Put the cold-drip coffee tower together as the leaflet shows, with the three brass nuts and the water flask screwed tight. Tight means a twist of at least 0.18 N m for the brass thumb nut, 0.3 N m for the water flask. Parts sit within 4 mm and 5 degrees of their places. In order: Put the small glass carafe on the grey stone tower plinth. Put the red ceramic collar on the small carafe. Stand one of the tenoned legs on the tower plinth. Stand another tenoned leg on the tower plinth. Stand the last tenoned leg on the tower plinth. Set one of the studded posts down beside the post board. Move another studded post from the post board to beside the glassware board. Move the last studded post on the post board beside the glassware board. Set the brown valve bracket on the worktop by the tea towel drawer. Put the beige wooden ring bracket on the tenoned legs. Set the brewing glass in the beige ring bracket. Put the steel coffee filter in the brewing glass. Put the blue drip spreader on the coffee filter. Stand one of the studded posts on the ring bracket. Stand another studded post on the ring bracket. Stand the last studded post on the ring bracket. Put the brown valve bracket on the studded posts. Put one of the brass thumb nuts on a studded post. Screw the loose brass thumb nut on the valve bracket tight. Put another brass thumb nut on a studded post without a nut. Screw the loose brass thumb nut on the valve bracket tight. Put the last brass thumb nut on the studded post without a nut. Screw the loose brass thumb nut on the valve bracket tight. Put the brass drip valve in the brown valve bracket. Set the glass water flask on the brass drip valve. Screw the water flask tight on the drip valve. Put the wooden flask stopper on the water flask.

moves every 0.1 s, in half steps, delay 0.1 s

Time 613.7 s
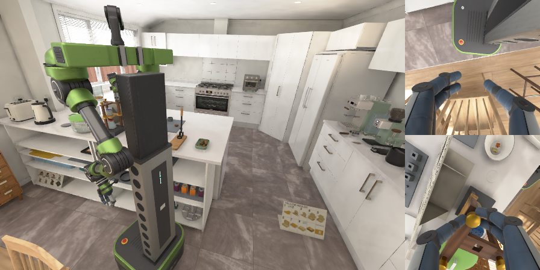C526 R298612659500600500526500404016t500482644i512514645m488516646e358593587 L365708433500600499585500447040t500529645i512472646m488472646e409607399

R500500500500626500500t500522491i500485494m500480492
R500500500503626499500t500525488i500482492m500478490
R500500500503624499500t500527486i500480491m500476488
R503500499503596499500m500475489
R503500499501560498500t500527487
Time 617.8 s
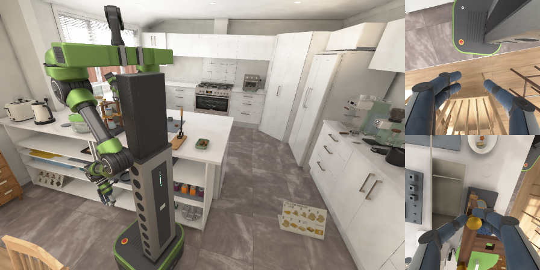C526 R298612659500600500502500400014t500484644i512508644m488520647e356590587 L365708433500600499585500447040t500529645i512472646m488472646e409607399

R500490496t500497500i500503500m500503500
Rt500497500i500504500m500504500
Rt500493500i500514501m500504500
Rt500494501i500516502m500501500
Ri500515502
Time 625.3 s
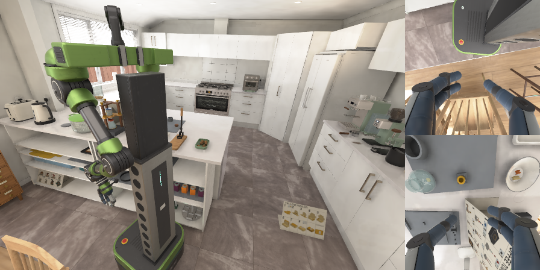C526 R368631699478597502481498402054t500464646i512535647m488535647e397603600 L365708433500600499585500447040t500529645i512472646m488472646e409607399

R540624524505500504500
R529622518505502504500
R517604511
R509580504504504501500
R504552500504504501500
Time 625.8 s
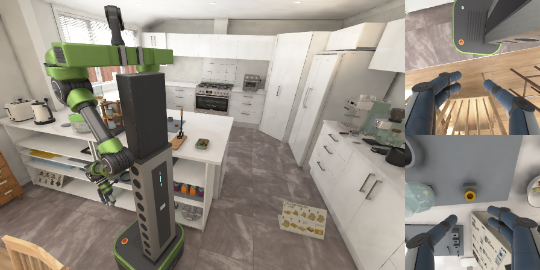C526 R376655704475597503482499402054t500464646i512535647m488535647e402605600 L365708433500600499585500447040t500529645i512472646m488472646e409607399

R503532499
R501516498
R501508498
hold
hold
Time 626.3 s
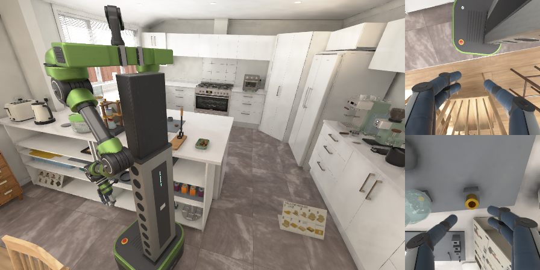C526 R377663704474597505480500402054t500464646i512535647m488535647e402606599 L365708433500600499585500447040t500529645i512472646m488472646e409607399

hold
hold
hold
R500498496
R498496495
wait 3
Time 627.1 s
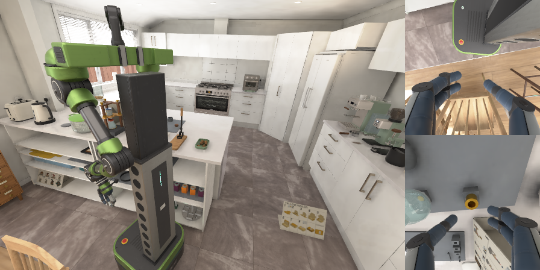C526 R376663704474596505480500402054t500464646i512535647m488535647e402606599 L365708433500600499585500447040t500529645i512472646m488472646e409607399

R499520497
R497540497
R498558499
R498560499
R501554498
R501544496
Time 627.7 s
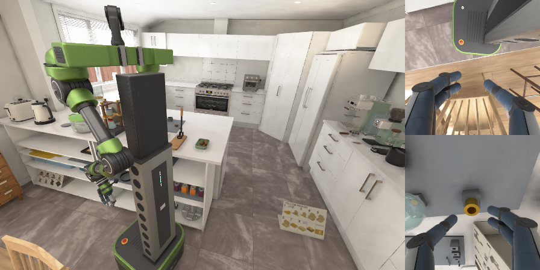C526 R376670704474596505480500402054t500464646i512535647m488535647e402605600 L365708433500600499585500447040t500529645i512472646m488472646e409607399

R501528496
hold
hold
Rt500505500i500495500m500495500
hold
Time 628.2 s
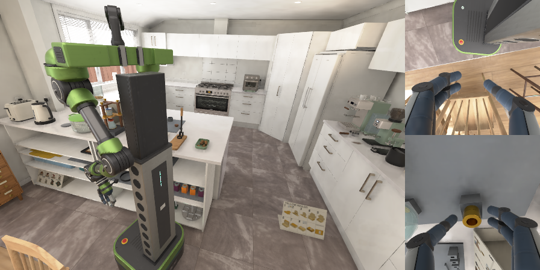C526 R376677704474596505480500402054t500464646i512535647m488535647e402604601 L365708433500600499585500447040t500529645i512472646m488472646e409607399

Rt500506500i500495500m500494500
Rt500506500i500494500m500494500
Rt500506500i500494500m500494500
Rt500506500i500494500m500494500
Rt500506500i500494500m500494500
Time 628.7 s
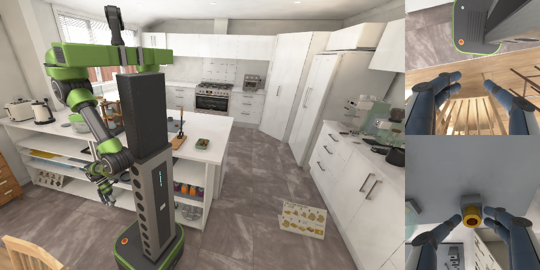C526 R376677704474596505480500402037t500473646i512527647m488527647e402604601 L365708433500600499585500447040t500529645i512472646m488472646e409607399

Rt500506500i500494500m500494500
Rt500501500i500494500m500494500
Ri500494499m500494499
Ri500499499m500494499
Rt500510497i500495498m500496498
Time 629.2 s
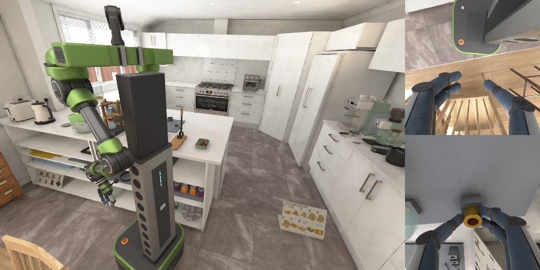C526 R376676704474596505480500402026t500476646i512520647m488519647e402604601 L365708433500600499585500447040t500529645i512472646m488472646e409607399

Rt500523491i500486495m500488495
Rt500526489i500482494m500484494
R501494498i500482493m500483493
R501484496t500522491i500481493
R501470496
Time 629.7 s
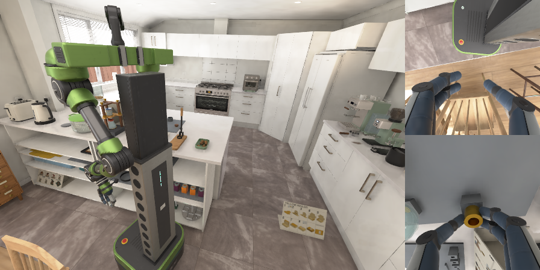C526 R376676704474597505480500402022t500480645i512520647m488517646e402604601 L365708433500600499585500447040t500529645i512472646m488472646e409607399

R500452496
R500442496
R500442496
R500448496t500524489i500478491m500481492
R499464497t500527487i500476490m500478490
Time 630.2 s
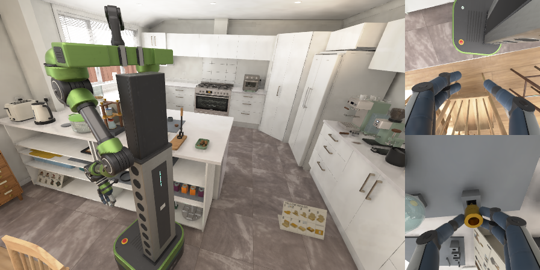C526 R376669704474597505480500402021t500480645i512520647m488517646e402606599 L365708433500600499585500447040t500529645i512472646m488472646e409607399

Rt500529485i500474489m500476489
hold
Rt500528486
hold
hold
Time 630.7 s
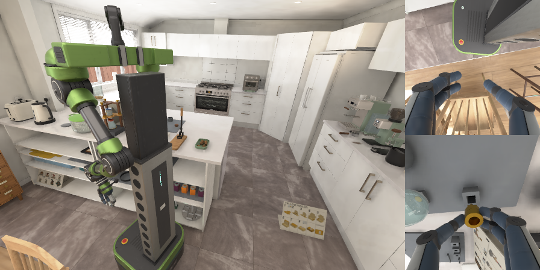C526 R376665704474597505480500402020t500481644i512520647m488517646e402606599 L365708433500600499585500447040t500529645i512472646m488472646e409607399

R497464492501500498500
R491430486499498497500
R477392476
R468374468496496499500
R458364460496494499500
R454360454
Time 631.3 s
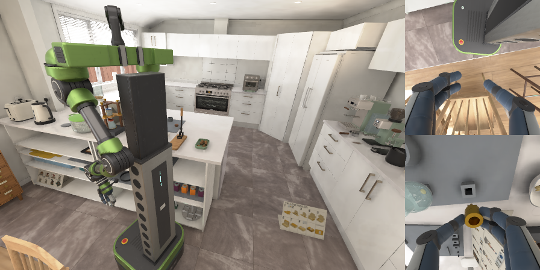C526 R373652702475597505481500402020t500481644i512520647m488517646e401607598 L365708433500600499585500447040t500529645i512472646m488472646e409607399

R449360450497494497500
R445364448
R441366447495496496500
R437368443494496498500
R431372441
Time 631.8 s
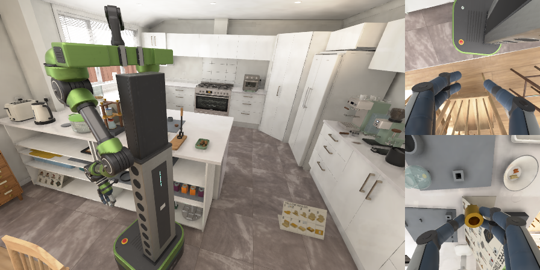C526 R363627693477597502484499401020t500481644i512520647m488517646e395605598 L365708433500600499585500447040t500529645i512472646m488472646e409607399

R424380438496496499500
R415390438497496497500
R408402438497496497500
R412418446t500527487i500473488
R425438455498496499500
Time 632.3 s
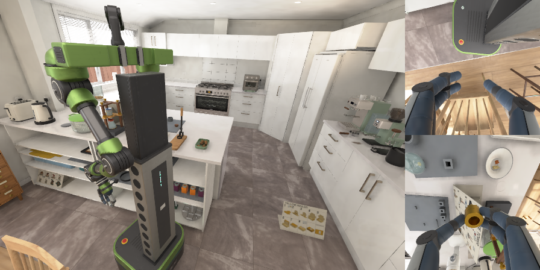C526 R348604682478598500486497401020t500481644i512520647m488517646e385599600 L365708433500600499585500447040t500529645i512472646m488472646e409607399

R452460468
R475478482
R493490491
hold
hold
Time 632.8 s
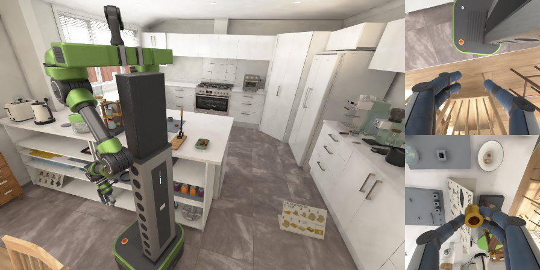C526 R338597677479598499488496401020t500481644i512520647m488517646e379595600 L365708433500600499585500447040t500529645i512472646m488472646e409607399

hold
B503503500
B512510500
B525520500
B536529501
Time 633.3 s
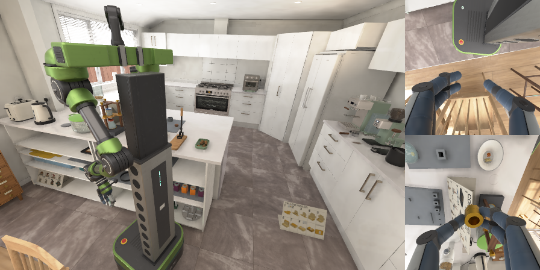C526 R337596677478598499488496401020t500481644i512520647m488517646e376595600 L364708433500600499585500447040t500529645i512472646m488472646e407607399

B543535501
B544536501
B539532501
B530525501
B517514500
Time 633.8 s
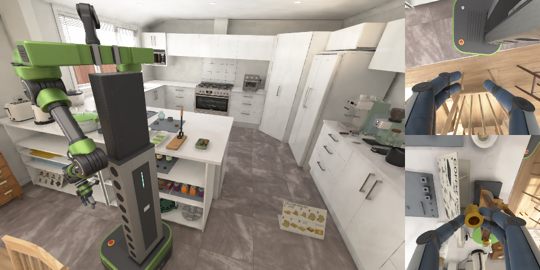C526 R307597673480598499488496401020t500481644i512520647m488517646e350595597 L336708430501600500585499448040t500529645i512472646m488472646e382607396

hold
Rt500526488i500473487m500475488
hold
hold
hold
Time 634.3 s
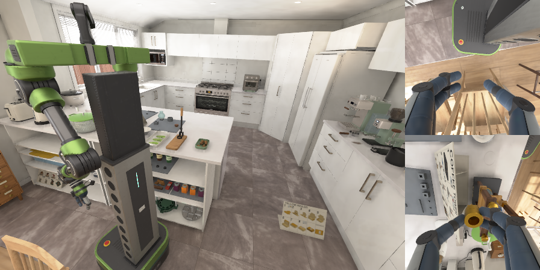C526 R306596672478598499488496401020t500481644i512519646m488517646e345595596 L333708429500600499585500447040t500529645i512472646m488472646e376607394

hold
hold
hold
hold
hold
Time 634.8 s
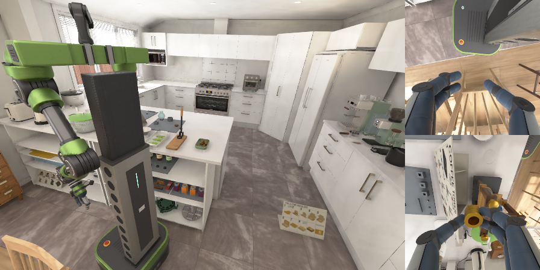C526 R303597672479598499488496401020t500481644i512519646m488517646e345595596 L331708429500600499585500448040t500529645i512472646m488472646e376607395

hold
hold
hold
R476488490500504500500
R455482484500508500500
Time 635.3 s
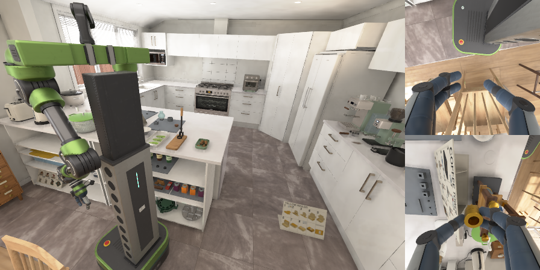C526 R304597673479598498488496401020t500481644i512519646m488517646e345595596 L332708429500600499585500447040t500529645i512472646m488472646e376607395

R426476471500510500500
R410478456500510500500
R402486438500510500500
R408494423500512500500
R420504415500514500500
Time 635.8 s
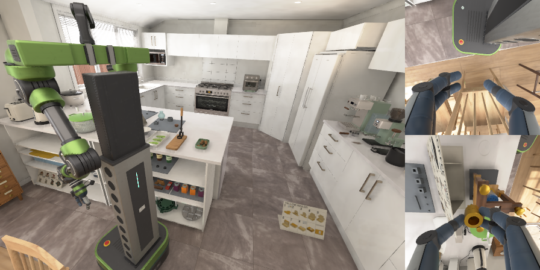C526 R291594667479598499483496402020t500481644i512519646m488517646e337592594 L332708429500600499585500447040t500529645i512472646m488472646e376607395

R433510413500514500500
R453518428500512500500
R469522447
R485520468
R491514479500502500500
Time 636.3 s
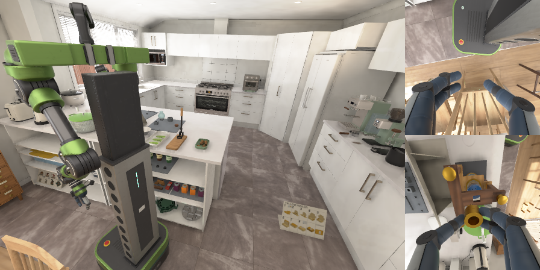C526 R278596653479598501474496403020t500481644i512519646m488517646e330595585 L332708429500600499585500447040t500529645i512472646m488472646e376607395

R496508488
hold
R500500494
hold
hold
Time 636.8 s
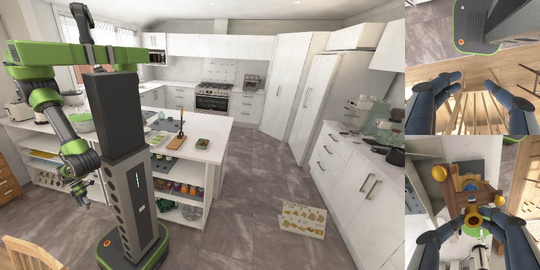C526 R277599651479598502474496404020t500481644i512519646m488517646e329597583 L332708429500600499585500447040t500529645i512472646m488472646e376607395

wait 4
R503498499
hold
hold
R501508496
R501520496500502500500
R501530496
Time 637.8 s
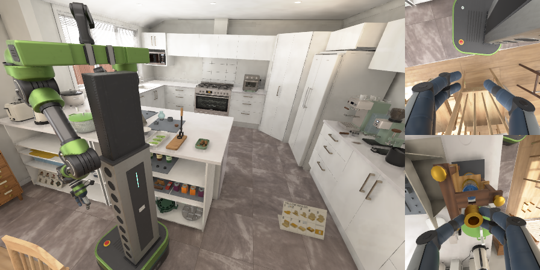C526 R277600651479598501474496404020t500481644i512519646m488517646e329597583 L332708429500600499585500447040t500529645i512472646m488472646e376607395

R501532498
R501534498t500526489i500472487
R501534496
R501528496500494500500
R501520496500490500500
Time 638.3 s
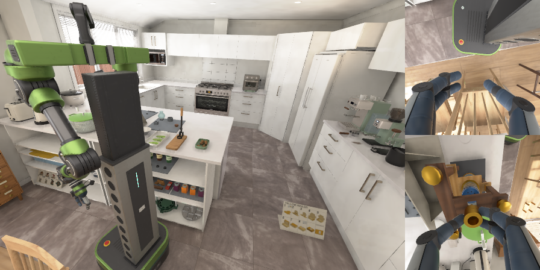C526 R276607651479598502473496404020t500480645i512519646m488516646e331600581 L332708429500600499585500447040t500529645i512472646m488472646e376607395

R501510498500486500500
R501504498500486500500
R501504498500498500500
R501504496500512500500
R499504497500526500500
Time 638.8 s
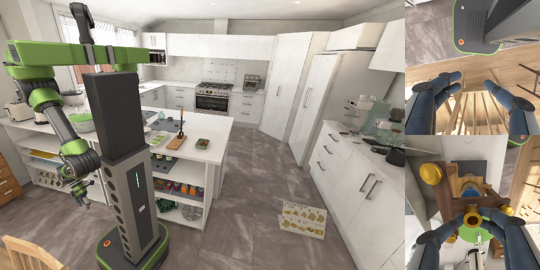C526 R277608651479598500479496402020t500480645i512518646m488515645e332602581 L332708429500600500585500447040t500529645i512472646m488472646e376607395

R499504497500530500500t500528488i500474487m500478490
R498506499500516500500
R500508500500500500500
R501510498501490498500
R501510498501488498500
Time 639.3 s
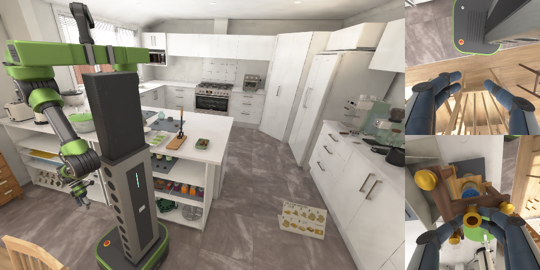C526 R276609651479598503469496405020t500479645i512518646m488515645e331601580 L332708429500600500585500447040t500529645i512472646m488472646e376607395

hold
hold
hold
hold
R498498499
R500486500t500529487m500480491
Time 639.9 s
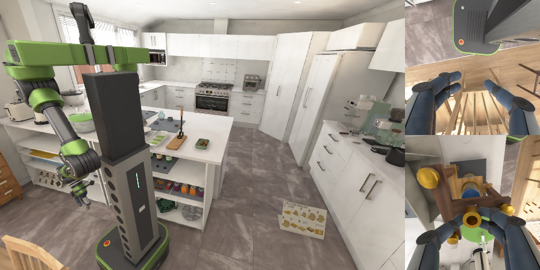C526 R277609651479598502473496404020t500479645i512518645m488515645e332602580 L332708429500600500585500447040t500529645i512472646m488472646e376607395

R500476500
R500466500
R503462499
R504464495
R504474495
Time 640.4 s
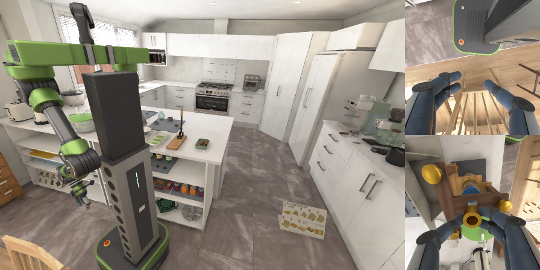C526 R276605651480598502473496404020t500479645i512518646m488515645e330600581 L331708429500600499585500447040t500529645i512472646m488472646e376607395

R501480496
R501488498
R501492498
hold
hold
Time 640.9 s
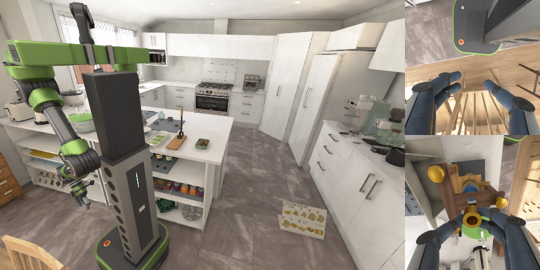C526 R276602651480598502473496404020t500479645i512518646m488515645e330598582 L332708429500600499585500447040t500529645i512472646m488472646e376607395

hold
R500496496503486497500
R498500493505474493500
R498508495505472493500
R500518496504480495500
R501528498503488497500
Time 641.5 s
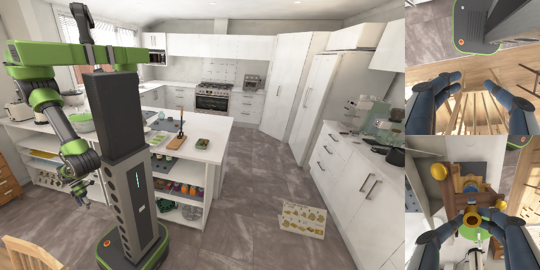C526 R276602650482598502482498402020t500479645i512518646m488515645e330599582 L332708429500600499585500447040t500529645i512472646m488472646e376607395

R501532498
R501528498502492501500
R501520496500490500500
R501512496500486500500
R501506496500486500500t500529486m500480492
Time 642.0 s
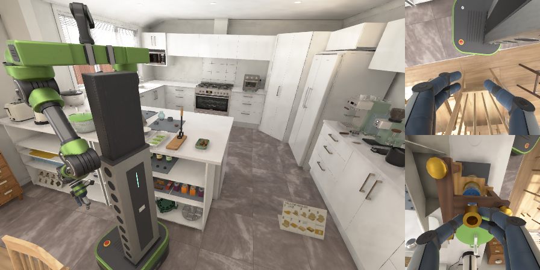C526 R276608650483599502489500401020t500479645i512518646m488515645e332602580 L332708429500600499585500447040t500529645i512472646m488472646e376607395

R503504499500498500500
R503504499500514500500
R501504498500526500500
R501504498500530500500
R501506498500516500500
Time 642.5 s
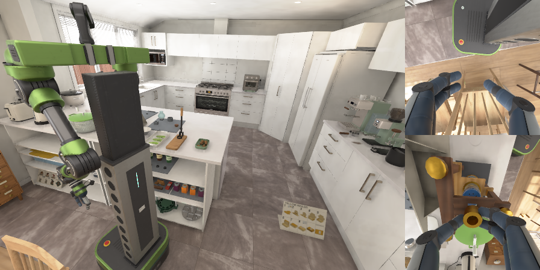C526 R276608650483599502488500401020t500480645i512518646m488515645e332602580 L332708429500600500585500447040t500529645i512472646m488472646e376607395

R503508497500500500500
R503510497500490500500
R503510499500488500500
R503510499
hold
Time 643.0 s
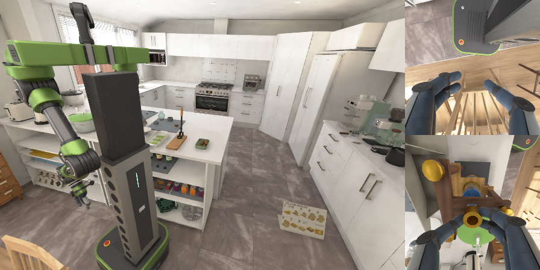C526 R276609650482598503485500401020t500480645i512518646m488515645e332603579 L332708429500600500585500447040t500529645i512472646m488472646e376607395

hold
R501510498
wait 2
R501500498
R501488498
R501476498
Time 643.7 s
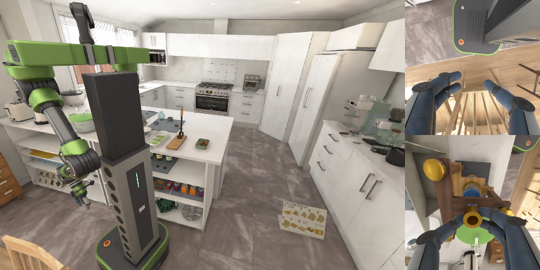C526 R276608650482598503487500401020t500480645i512518646m488515645e332603579 L332708429500600500585500447040t500529645i512472646m488472646e376607395

R501468496
R501462496
R501464496
R501470496500500500500
R501480498
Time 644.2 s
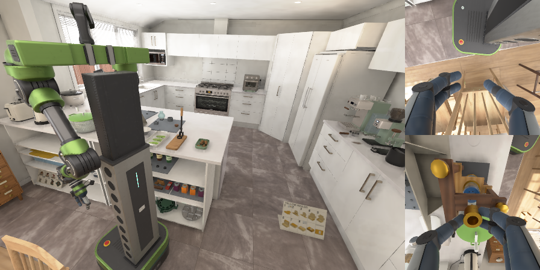C526 R276603650483598502487500401020t500480645i512518646m488515645e331601581 L332708429500600499585500447040t500529645i512472646m488472646e376607395

R501488498
hold
R503494499
hold
hold
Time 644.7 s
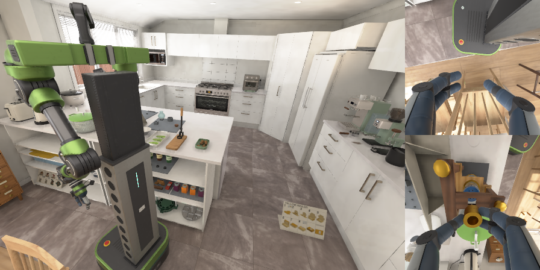C526 R276602650483598502487500401020t500480645i512518646m488515645e330599582 L332708429500600499585500447040t500529645i512472646m488472646e376607395

hold
hold
R501498498500514500500
R501498498499530502500
R501498498499542504500
R503500497499546504500
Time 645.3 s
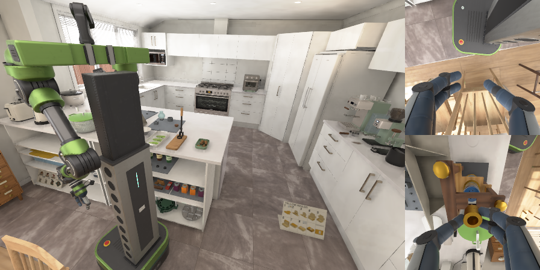C526 R276602650483598503482500402020t500480645i512518646m488515645e329599582 L332708429500600499585500447040t500529645i512472646m488472646e376607395

R503508497499536502500
R504518495
R503528497500510500500
R503534497
R503530499500496500500
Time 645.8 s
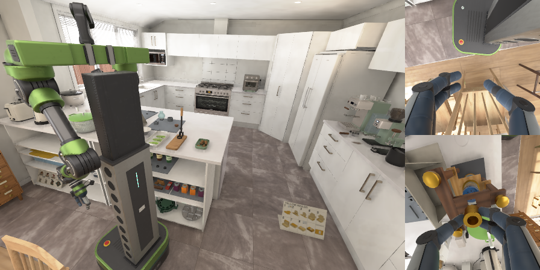C526 R276604650482598506461499408020t500480645i512518646m488515645e329599581 L332708429500600499585500447040t500529645i512472646m488472646e376607395

R501522498500490500500
R501512498500486500500
R501506496500486500500
R501504496500498500500
R501504496500514500500
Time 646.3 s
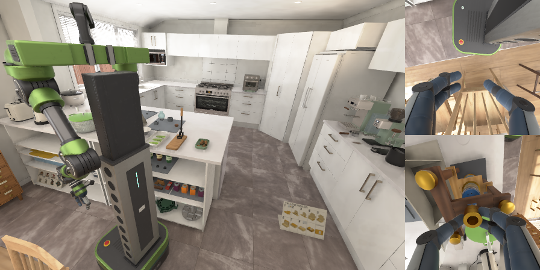C526 R276608650482598505466498406020t500480645i512518646m488515645e330601580 L332708429500600499585500447040t500529645i512472646m488472646e376607395

R501506498500526500500
R501506498500530500500
R501508498500516500500
R501510498500500500500
R501512498500490500500
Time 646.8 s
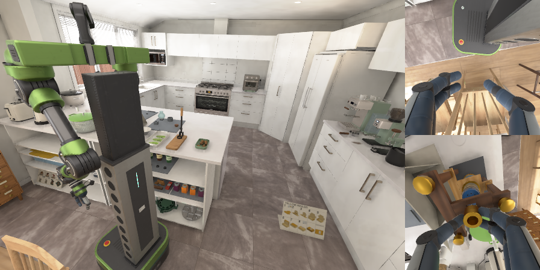C526 R276608650482598507455499411020t500480645i512518645m488515645e329601579 L332708429500600500585500447040t500529645i512472646m488472646e376607395

R501514498498488499500
hold
R501514498
hold
hold
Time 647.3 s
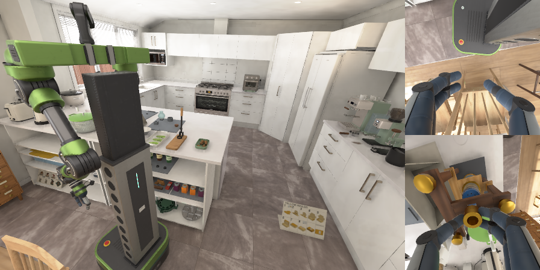C526 R276609650482598507460499408020t500480645i512518645m488515645e330601579 L332708428500600500585500447040t500529645i512472646m488472646e376607395

R501502498
R501492498
R499480497
R499470497
R501462496
R502464494
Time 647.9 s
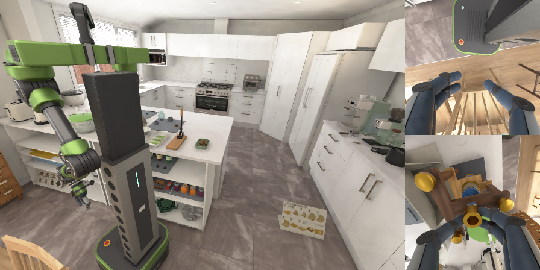C526 R276607651482598506460498408020t500480645i512518646m488515645e329600580 L331708429500600499585500447040t500529645i512472646m488472646e376607395

R503472497
R503480499
hold
R503492499
hold
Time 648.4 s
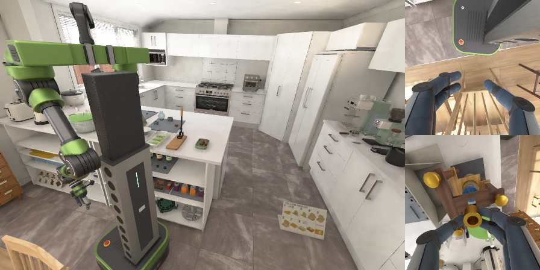C526 R276602650482598506460498408020t500480645i512518646m488515645e328598581 L332708429500600499585500447040t500529645i512472646m488472646e376607395

hold
hold
hold
hold
R501498498502486501500
R500500500502474501500
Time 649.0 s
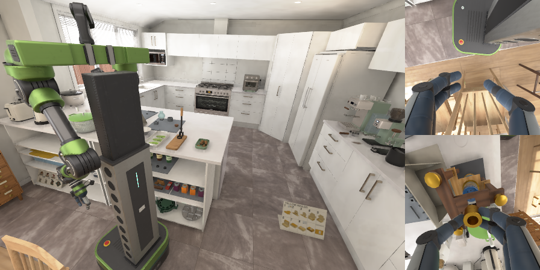C526 R276602650482598506460498408020t500480645i512518646m488515645e328598581 L332708429500600499585500447040t500529645i512472646m488472646e376607395

R501510498503472499500
R501520498500480500500
R501528496
R501532498500494500500
R501528498500494500500
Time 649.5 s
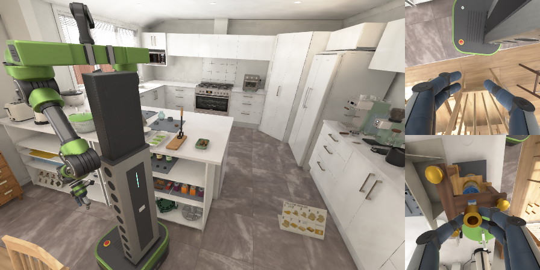C526 R276605650482598504473499404020t500480645i512518646m488515645e330600581 L332708429500600499585500447040t500529645i512472646m488472646e376607395

R501520498502490501500
R501510498502486501500
R501504498502486501500
R501504496500498500500
R501506496500512500500
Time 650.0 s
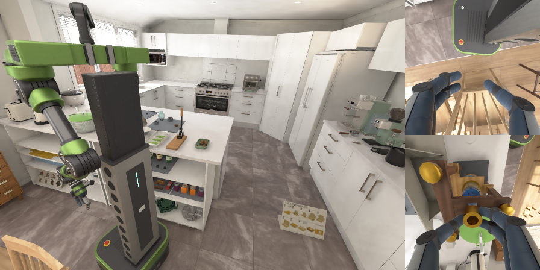C526 R276608651481598503479499402020t500480645i512518646m488515645e331602580 L332708429500600500585500447040t500529645i512472646m488472646e376607395

R501506496500526500500
R501506496500530500500
R501508498498518499500
R500508500498500499500
R500510500498490499500
